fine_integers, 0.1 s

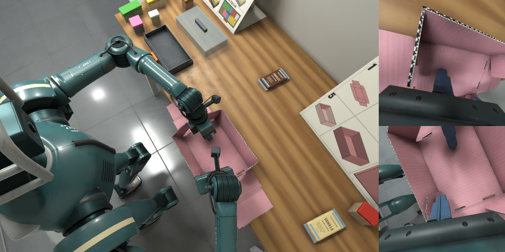R 365 -215 841, 3 32 -95, 95 -30 -7, 0. L 454 -102 816, 9 -38 -92, -12 -92 37, 0. Base. Camera 285 -287 1579, 17 32 -93, 82 -57 -5
36527,-21515,84095,-23270,-16925,-3198,0,45362,-10220,81586,27471,-1404,1595,0,0,0,0

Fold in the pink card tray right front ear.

36742,-21585,83895,-23262,-16898,-3172,1500,45424,-10229,80347,27561,-1403,1507,0,-5,0,-1
